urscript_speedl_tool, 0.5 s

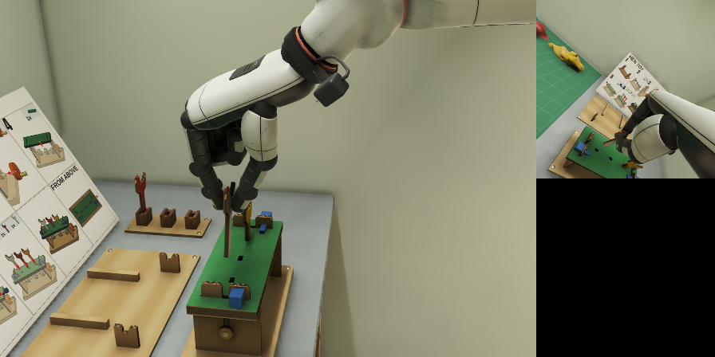R -51 311 640, -5 98 17, -97 -9 22, 0, tips 22 55 176, 23 77 178, 9 64 89, -15 61 80, -31 60 72. Base. Camera 534, 0 41 91, 100 1 0

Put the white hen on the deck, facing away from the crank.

speedl(in_tool([0.007, -0.006, 0.039, 0.00, 0.00, 0.00]), a=5)
rq_move(255)
set_thumb([0.000, 0.000, 0.000])
set_index([0.000, 0.000, 0.000])
set_middle([0.000, 0.000, 0.000])
set_ring([0.000, 0.000, 0.000])
set_little([0.000, 0.000, 0.000])
set_base([0.000, 0.000, 0.000])
